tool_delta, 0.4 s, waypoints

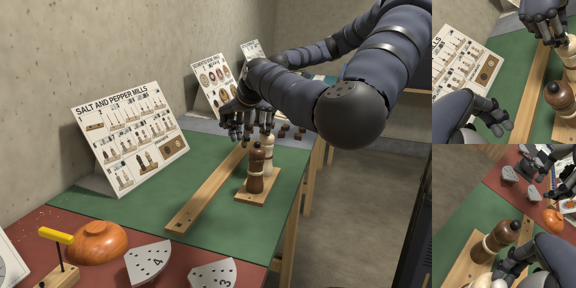R 173 404 1068, 0 100 0, -43 0 -90, 13, tips 15 33 125, 24 61 126, 6 60 125, -10 40 66, -21 39 60. L 70 353 860, 0 100 0, 39 0 -92, 31, tips 15 -24 125, 24 -69 125, 6 -70 125, -10 -41 66, -22 -39 60. Base. Camera 579, 1 39 92, 100 -2 0

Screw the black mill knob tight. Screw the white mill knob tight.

R500500501500500534487t503523491i498488495m499493496r500500495l501501495 L500500500500500500499t500500500i500500500m500500500r500500500l500500500 B500500500
